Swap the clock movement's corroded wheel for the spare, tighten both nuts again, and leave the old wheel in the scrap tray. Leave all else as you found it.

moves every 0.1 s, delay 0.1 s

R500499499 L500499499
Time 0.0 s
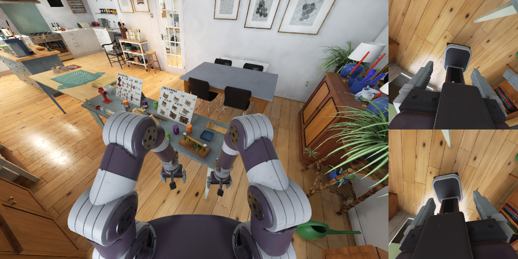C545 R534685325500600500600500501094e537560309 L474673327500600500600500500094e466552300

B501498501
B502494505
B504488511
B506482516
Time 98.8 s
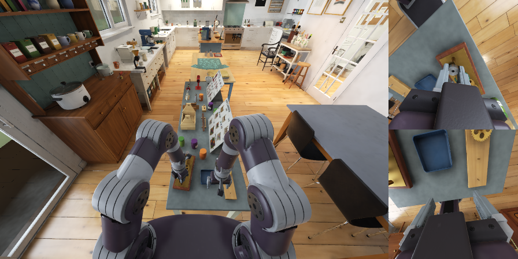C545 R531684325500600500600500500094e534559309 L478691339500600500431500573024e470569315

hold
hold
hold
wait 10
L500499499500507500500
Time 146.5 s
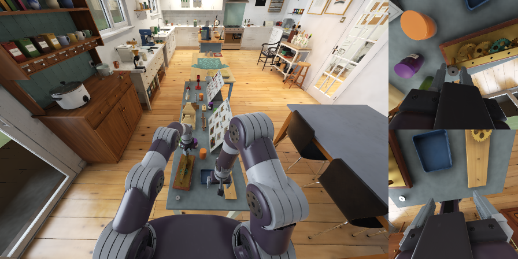C545 R531684325500600500600500500094e534558309 L486691388500600500436500424035e471593333

hold
L500499499500500500485
hold
hold
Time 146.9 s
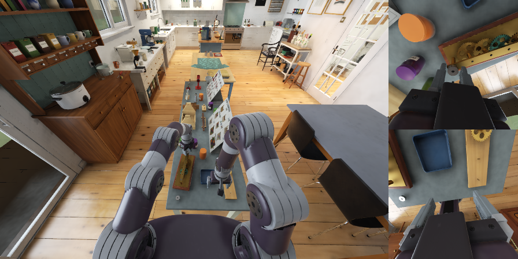C545 R531684325500600500600500500094e534558309 L486691388500600500433500426025e471593333

hold
L500499499500492500500
L500499499500479500500
L500499499500465500500
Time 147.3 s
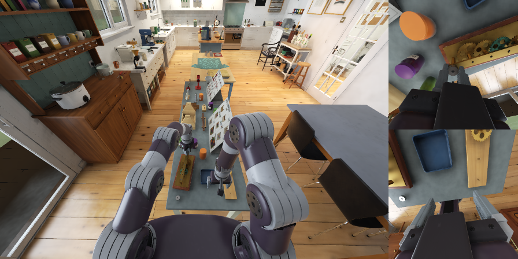C545 R531684325500600500600500500094e534558309 L486691388500600500440500420025e471593333

L500499499500453500500
L500499499500446500500
L500499499500444500500
L500499499500443500500
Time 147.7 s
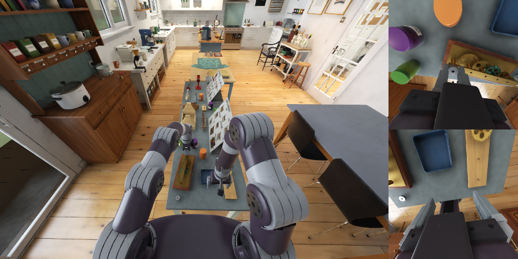C545 R531684325500600500600500500094e534558309 L486691388500600500505500400025e471593333

L500499499500443500500
L500499499500443500500
L500499499500443500500
L500499499500443500500
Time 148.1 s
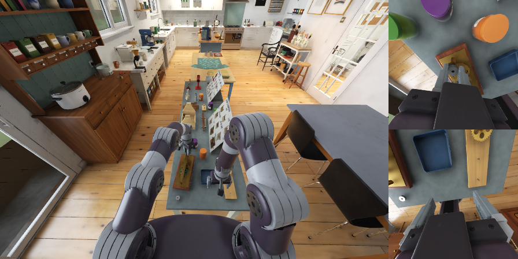C545 R531684325500600500600500500094e534558309 L486691388500600500578500437025e471593333

L500498499500443500500
L500498499500443500500
L500498499500443500500
L500498499500443500500
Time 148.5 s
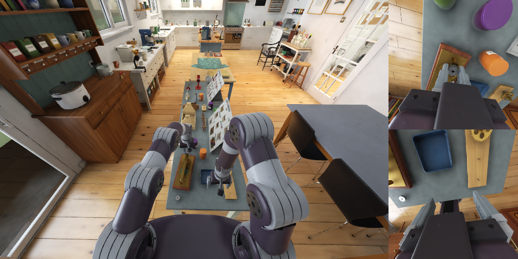C545 R531684325500600500600500500094e534558309 L486691388500600499599500516025e471594333

L500498499500443500500
L500498499500443500500
L500498499500443500500
L500499499500443500500
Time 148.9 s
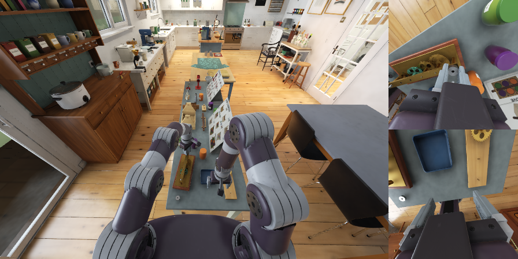C545 R531684325500600500600500500094e534558309 L486691388500600499555500584025e471594333

L500499499500443501500
L500499499500443501500
L500499499500443500500
L500499499501448500500
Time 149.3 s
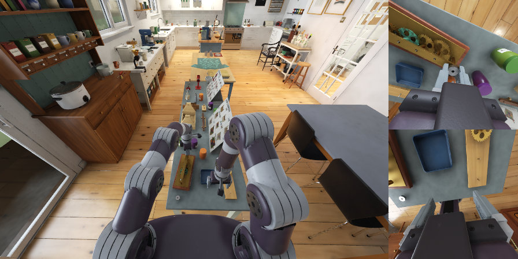C545 R531684325500600500600500500094e534558309 L486691388500600499475501597025e471594333

L500499499501457500500
L500499499500472500500
L500499499500487500500
hold
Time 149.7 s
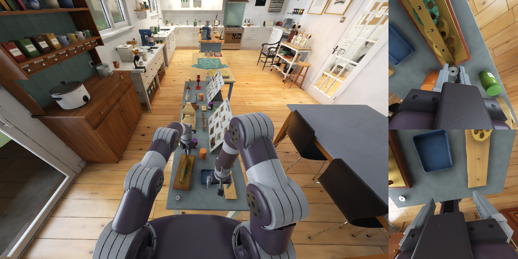C545 R531684325500600500600500500094e534558309 L486691388500600500429500570025e471593333

hold
L500499499500500500515
L500499499500500500510
hold
